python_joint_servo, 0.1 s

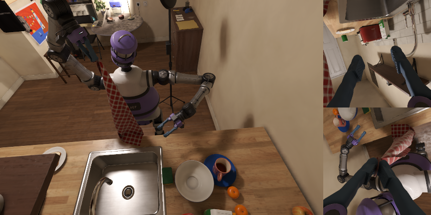R joints 165 12 -103 51 -27 109 93, 313 -58 649, 24 34 -91, -52 -74 -42, 1. L joints 65 82 -65 122 133 -29 -48, 472 226 220, 48 -82 -30, 86 50 0, 50. Torso joints 263. Camera 925 241 1004, -63 -1 -78, 6 100 -6
right.servo_j([2.873, 0.211, -1.802, 0.899, -0.468, 1.910, 1.616])
right.gripper.move(0.001)
left.servo_j([1.143, 1.431, -1.134, 2.125, 2.313, -0.503, -0.831])
left.gripper.move(0.050)
torso.move(0.263)

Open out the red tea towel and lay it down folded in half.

right.servo_j([2.875, 0.221, -1.803, 0.878, -0.503, 1.820, 1.617])
right.gripper.move(0.000)
